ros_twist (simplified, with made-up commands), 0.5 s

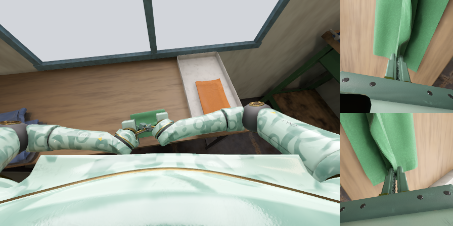R 346 37 818, 52 11 -85, 83 15 53, 6. L 313 168 818, 53 8 -84, -83 -14 -54, 3. Base. Head 0 64. Camera 111 0 1405, 44 0 -90, 0 -100 0

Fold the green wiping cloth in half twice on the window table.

right_twist: {linear: {x: -0.003, y: 0.000, z: -0.018}, angular: {x: 0.02, y: -0.04, z: 0.00}}
right_gripper: {position: 0.006}
left_twist: {linear: {x: -0.008, y: 0.001, z: -0.016}, angular: {x: 0.01, y: -0.04, z: 0.02}}
left_gripper: {position: 0.000}
cmd_vel: {linear: {x: 0.000, y: 0.000}, angular: {z: 0.000}}
head: {pan: 0.00, tilt: 0.00}
